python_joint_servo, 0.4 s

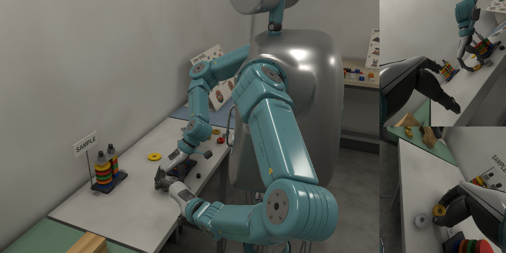R joints 71 5 -116 103 19 -63 86, 337 86 15, 0 0 -100, 78 62 0, 34, tips 15 21 124, 21 70 125, 4 71 125. L joints -53 60 -5 126 53 24 -22, 274 250 82, 55 -33 -77, -66 40 -64, 96, tips 15 12 123, 21 -106 124, 4 -106 125. Torso joints 349. Base. Camera -36 970 710, 30 -85 -44, -94 -33 0
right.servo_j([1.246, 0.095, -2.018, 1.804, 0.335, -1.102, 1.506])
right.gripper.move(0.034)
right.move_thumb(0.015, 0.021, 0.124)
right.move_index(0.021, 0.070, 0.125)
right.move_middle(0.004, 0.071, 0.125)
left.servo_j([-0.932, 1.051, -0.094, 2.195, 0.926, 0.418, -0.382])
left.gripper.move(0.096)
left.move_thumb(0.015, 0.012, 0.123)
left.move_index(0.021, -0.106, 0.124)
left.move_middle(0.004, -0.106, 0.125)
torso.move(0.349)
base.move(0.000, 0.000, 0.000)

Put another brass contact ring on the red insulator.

right.servo_j([1.283, 0.109, -1.987, 1.865, 0.375, -1.143, 1.493])
right.gripper.move(0.019)
right.move_thumb(0.015, 0.029, 0.123)
right.move_index(0.021, 0.064, 0.124)
right.move_middle(0.004, 0.068, 0.125)
